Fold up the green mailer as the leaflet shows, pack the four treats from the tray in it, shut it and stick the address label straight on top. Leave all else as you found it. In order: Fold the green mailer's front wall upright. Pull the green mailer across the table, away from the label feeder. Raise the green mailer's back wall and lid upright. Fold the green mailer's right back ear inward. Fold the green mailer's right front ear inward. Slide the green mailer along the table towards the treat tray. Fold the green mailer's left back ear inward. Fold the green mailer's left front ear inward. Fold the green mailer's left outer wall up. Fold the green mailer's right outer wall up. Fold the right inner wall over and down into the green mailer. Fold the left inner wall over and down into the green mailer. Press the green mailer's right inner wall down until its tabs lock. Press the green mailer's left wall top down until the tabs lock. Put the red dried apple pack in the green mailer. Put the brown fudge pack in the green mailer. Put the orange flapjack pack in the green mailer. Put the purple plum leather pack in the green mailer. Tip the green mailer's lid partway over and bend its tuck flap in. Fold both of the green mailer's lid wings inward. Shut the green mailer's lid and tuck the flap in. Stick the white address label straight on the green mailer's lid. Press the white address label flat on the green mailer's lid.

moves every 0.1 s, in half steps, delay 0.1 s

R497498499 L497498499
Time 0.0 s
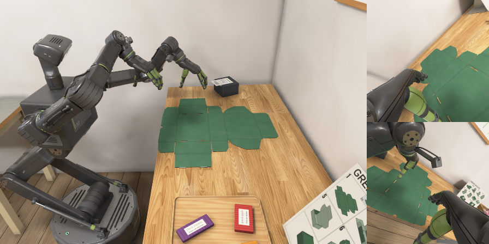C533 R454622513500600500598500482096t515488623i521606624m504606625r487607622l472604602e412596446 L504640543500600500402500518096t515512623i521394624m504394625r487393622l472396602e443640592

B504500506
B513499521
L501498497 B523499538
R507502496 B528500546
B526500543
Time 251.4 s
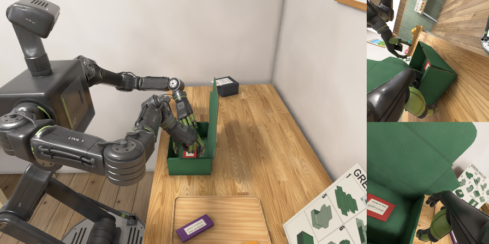C533 R496657435501600500598499479068t515505624i523588625m506588625r490540566l479539559e459603366 L499677502542589484512513599050t515485625i521421625m504421626r487420622l473419610e416640563

R495500414500532500500 Le503508501
R497502413500532500500e476500453
R496504411498532501500
R499502412500532500500
R500510411500532500500
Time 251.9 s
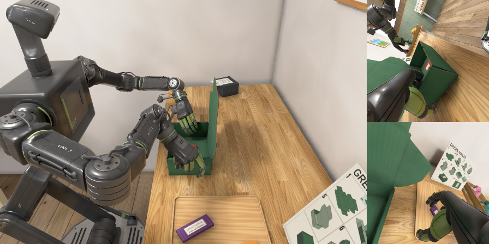C533 R495657412500600500587500451068t515505624i523588625m506588625r490540566l479539559e452603352 L499676502543589484512513599050t515485625i521421625m504421626r487420622l473419610e416640563

R503508411500532500500e469500458
R503508411498532501500
R504512408498532501500i500499500m500499500
R503516411500530500500
R504516413500530500500
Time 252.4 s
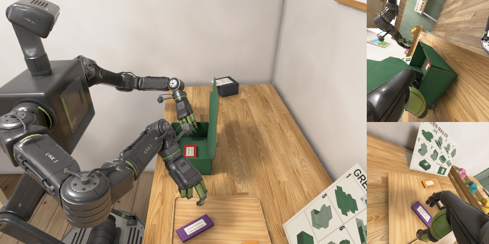C533 R497661388499600500569500428068t515505624i523588625m506588625r490540566l479539559e444604340 L499676502543589484512513599050t515485625i521421625m504421626r487420622l473419610e416640563

R504516413500532500500
R504518413499532498500t500501500e474502476
R505520415499530498500
R505522415500530500500
R505526417500528500500
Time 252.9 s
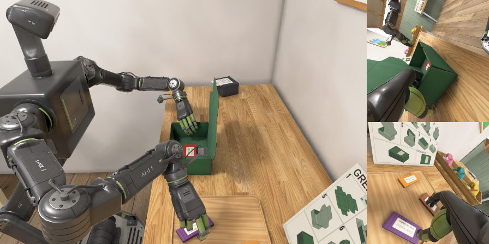C533 R499666365500600500546500411067t515506624i523587625m506588625r490540566l479539559e436606333 L499676502543589484512513599050t515485625i521421625m504421626r487420622l473419610e416641563

R506530419500526500500
R509536420499526498500
R507534428499524498500e495506496
R504526449500518500500
R502512470500510500500
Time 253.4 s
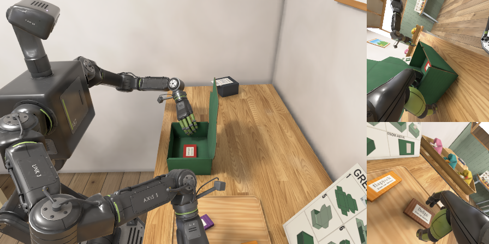C533 R501676345500600500524500403066t515506624i523587625m506588625r490540566l479539560e432609330 L499676502543589484512513599050t515485625i521421625m504421626r487420622l473419610e416641563

R499504488
hold
hold
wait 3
R499498503
hold
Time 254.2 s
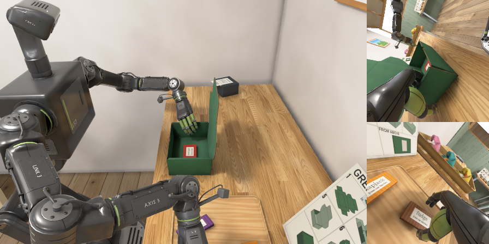C533 R501677342499600500521500402066t515506624i523587625m506588625r490540566l479539559e431609330 L499676502543589484512513599050t515485625i521421625m504421626r487420622l473419610e417641563

R498498501
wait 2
R497502502
R496506505
R494512506
R496516505
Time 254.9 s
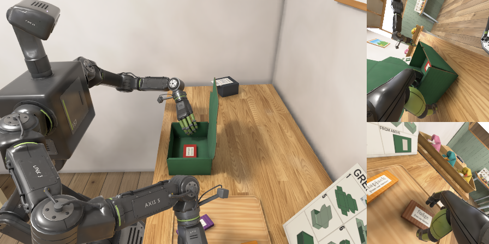C533 R501678343499600500521500402066t515506624i523587625m506588625r490540566l479539559e432609330 L499676502543589484512513599050t515485625i521421625m504421626r487420622l473419610e417641563

R497518502
R498518501
R497514499
R499508498
hold
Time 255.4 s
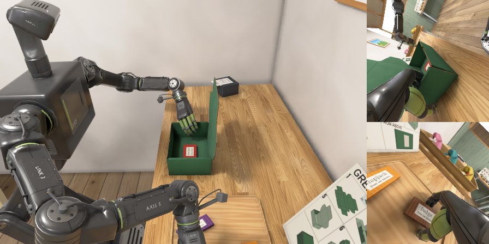C533 R501683344499600500521500402066t515506624i523587625m506588625r490540566l479539559e432612331 L499676502543589484512513599050t515485625i521421625m504421626r487420622l473419610e417641563

R498500501
hold
hold
Rt500505500i500494500m500495500
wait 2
Rt499504500i501500500m500495500
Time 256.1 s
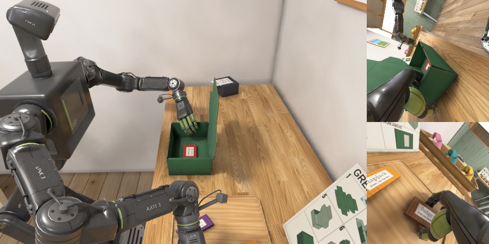C533 R501683343500600500521500402060t516509624i523583625m506585625r490540566l479539559e432612331 L499676502543589484512513599050t515485625i521421625m504421626r487420622l473419610e417641563

Rt499504500i500501500m500495500
Rm500495500
Rt500504500m500495500
Rt500499500m500501500
Rt500504500i500497500m500498500
R497496499t501508499i500495500m500496499r500500497l500500498
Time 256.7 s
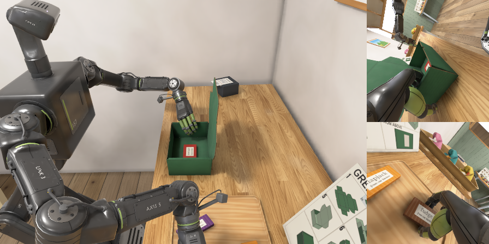C533 R501683344499600500521500402054t515513625i523583625m506581625r490540566l479539559e432612331 L499676502543589484512513599050t515485625i521421625m504421626r487420622l473419610e417641563

R497480499t501510499i500495500
R498460501t500510499i500495500m500494499r500500497l501500497
R498446511499488498500t500510499i500495500m500493499r500500497l501500497
R496442522499476498500r500500497
R494444538500472500500r500500497l500500498
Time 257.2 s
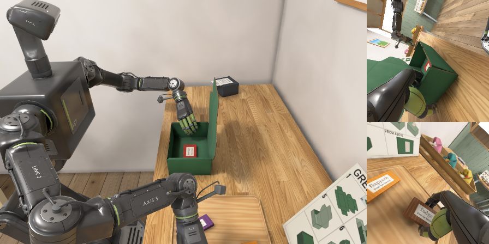C533 R501675345500600500527500404051t515514624i524580625m507580625r490540562l480539556e431609329 L499676502543589484512513599050t515485625i521421625m504421626r487420622l473419610e417641563

R495448554500470500500r500500497l500500498e501476497
R495454568500468500500
R494458577500468500500r500501497l500501498
R491464580500468500500
R493472579500468500500
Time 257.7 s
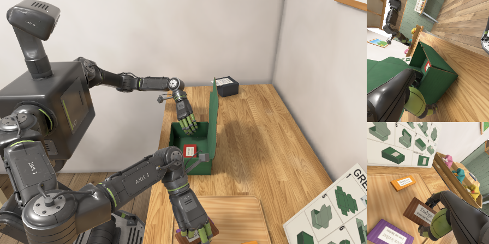C533 R499663362500600499553499415051t515514624i524580625m507580625r490540558l479540553e431604329 L499676502543589484512513599050t515485625i521421625m504421626r487420622l473419610e417641563

R492480575501472502500r499501499l500501499e524490518
R494482574501474502500
R494482574500474500500
R494484577500476500500r500501499l500501499
R494486577500476500500
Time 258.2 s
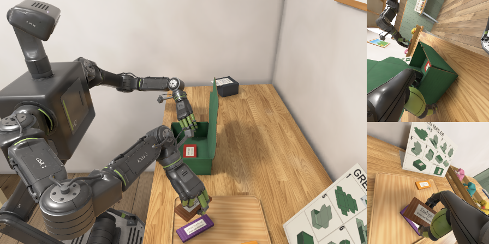C533 R498658382500600499573500432051t515514624i524580625m507580625r490541557l478541552e437603334 L499676502543589484512513599050t515485625i521421625m504421626r487420622l473419610e417642563

R493488579502474499500e534494533
R494488581502474499500 Le502498499
R494490581501476502500e535496541
R498488583500476500500
R497500582500476500500
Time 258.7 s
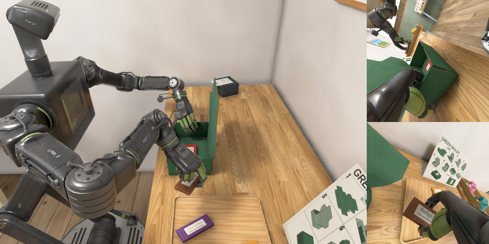C533 R496655404500600499586500450051t515514624i524580625m507580625r490542556l478542551e446601343 L499676502543589484512513599050t515485625i521421625m504421626r487420622l473419610e417641563

R497494582502476499500
R496492580502474499500e531496549
R497494582502474499500 Le502504499
R496498580500476500500
R500496579500476500500
